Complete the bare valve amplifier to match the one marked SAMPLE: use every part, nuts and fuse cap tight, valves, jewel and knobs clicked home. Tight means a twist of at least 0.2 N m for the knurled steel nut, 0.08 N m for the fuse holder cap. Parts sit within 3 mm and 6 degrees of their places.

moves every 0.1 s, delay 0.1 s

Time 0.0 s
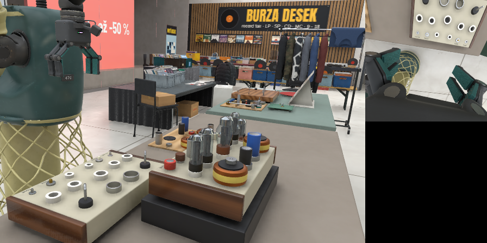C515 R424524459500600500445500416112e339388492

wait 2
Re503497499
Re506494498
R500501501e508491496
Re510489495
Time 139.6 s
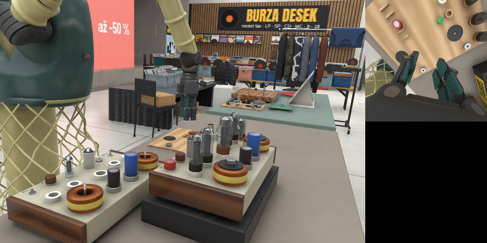C515 R512569543500600500530500405045e455412500

R529505544500494499503
R530505545501494500495
R530506545501494500500
R529507543500494499500e517526523
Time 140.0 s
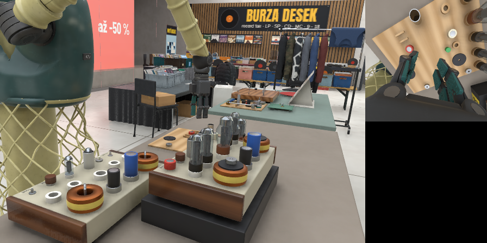C515 R525571562499600500539500408044e464422510

R526508538500494499500e515525522
R522511533500495499500e513525521
R519515528501496499500e512525519
R514516520501497499500e509520515
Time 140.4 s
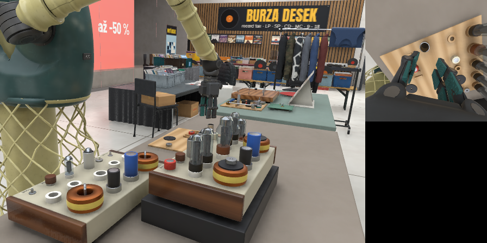C515 R536576578499600500546500411043e471434519

R509516513500498499500e508518513
R505513506
R502510503
R501505501
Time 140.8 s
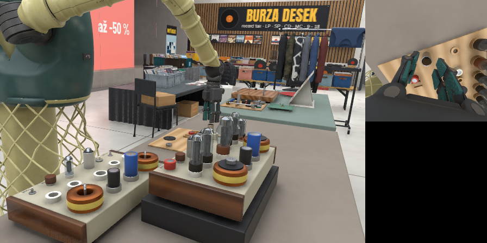C515 R540582583500600500549500413043e474442525

R500502500
hold
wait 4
R499500499
hold
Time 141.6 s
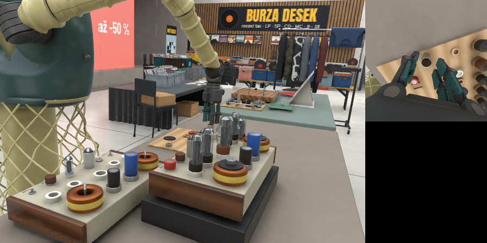C515 R540583583500600500548500413043e475442525

R500500500
hold
hold
R500505501
R500511501
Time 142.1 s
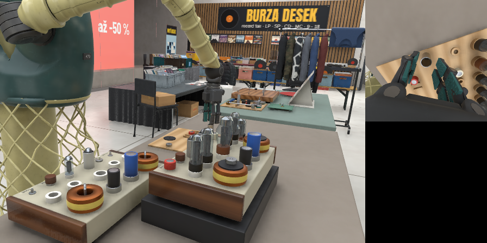C515 R540583583500600500548500413043e475442525

R500515500
R500515500
R500513500
R500510500
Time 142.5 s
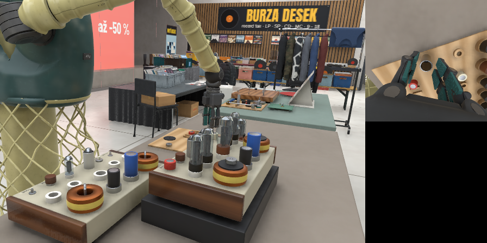C515 R540589583500600500548500413043e476446526

R500508500
R500505500
R500502500
hold
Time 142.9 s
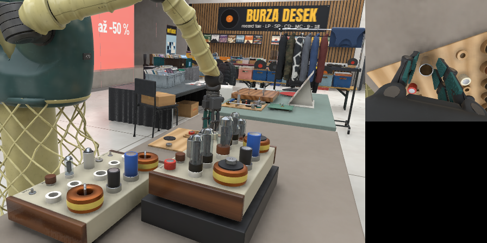C515 R540592583500600500548500413043e477449527

R499500501500500500460
R499500501500500500460
R500500500500500500461
hold
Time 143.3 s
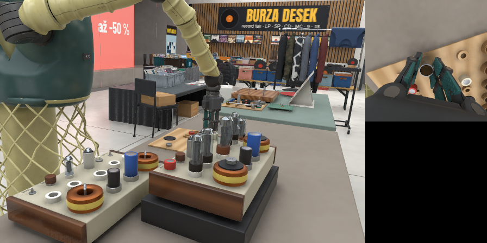C515 R540592583500600500548500413027e477449527

hold
hold
R500493500
R499487499
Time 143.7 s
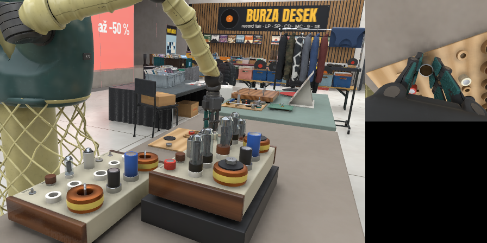C515 R540592583500600500548500413026e477449527

R497480497
R494476493e494482487
R490472484e491476479
R484473474e488471475
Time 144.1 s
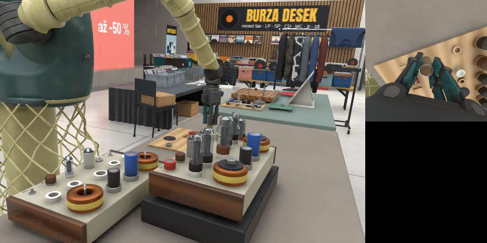C515 R538583581500600500548500413026e475443525

R477478466e485469473
R473484460
R471489457
R471491456
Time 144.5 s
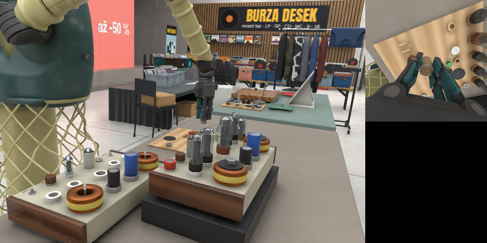C515 R528575566501600500549500413026e468429514

R471492456
R470491455e482480466
R470492455500499501500e481481465
R470493455e480482468
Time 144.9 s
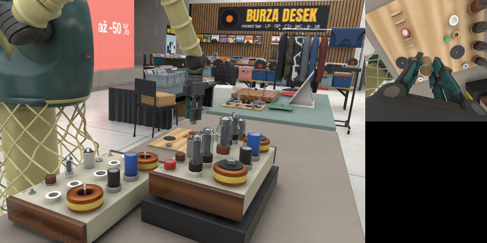C515 R515571547501600500549500413026e460419501

R470492455e478482470
R471492457e478483471
R471491456e476484470
R471491455e474485469
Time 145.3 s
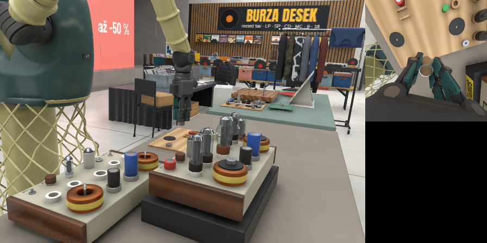C515 R502568528500600501549500413026e450411488

R471492455e473486469
R471492455e472487469
R471493456e471489470
R470493455e469489470
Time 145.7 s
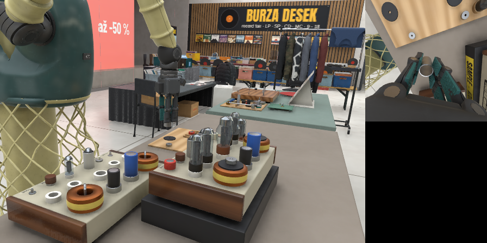C515 R489564509500600501549500413026e438405475

R470492455e467490469
R470492456e466491469
R470492455e463493469
R471491455e461494470
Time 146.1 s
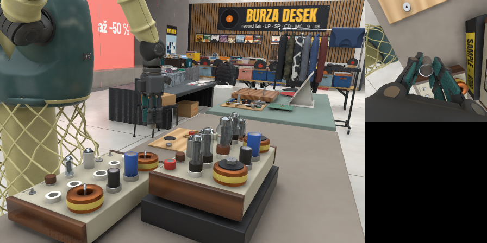C515 R475561490500600501549501413026e423400461

R471491455e459495470
R471492456e458497471
R471493457e456498472
R470492456e453499474
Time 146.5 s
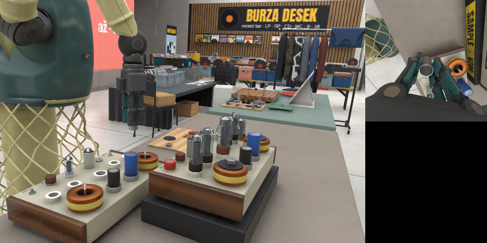C515 R462558471500600501549501413026e404399448

R470491456e452500476
R470491456e451501478
R471491456e451502481
R472492455e451504483
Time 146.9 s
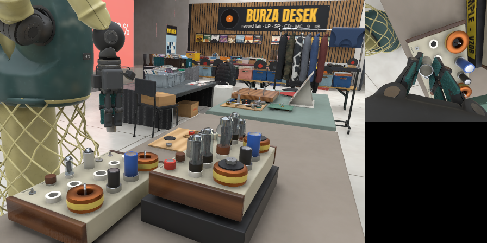C515 R448554453501600501549501413026e382399437

R474492458e455504486
R475493461e460504490
R478498464e468504492
R481503468e485500499
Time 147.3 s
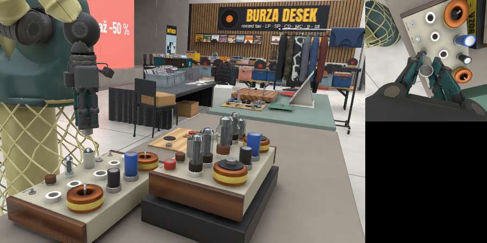C515 R436552436501600501549501413026e361401430

R485509474e504494506
R489513481e516492508
R493514488e522494508
R495514493e518498504
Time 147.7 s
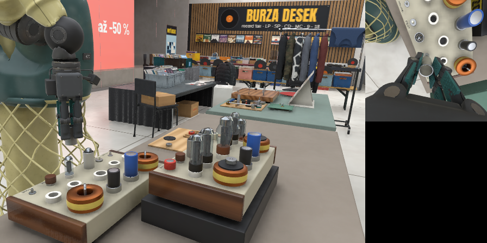C515 R430556426500600501549501413026e359401430

R497511497
R499507499
R500503500
hold
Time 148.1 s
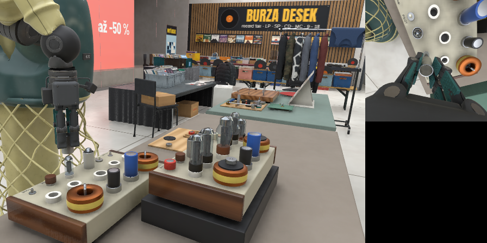C515 R429561424500600500549500413026e365401431

hold
hold
hold
R500504501
R500508501
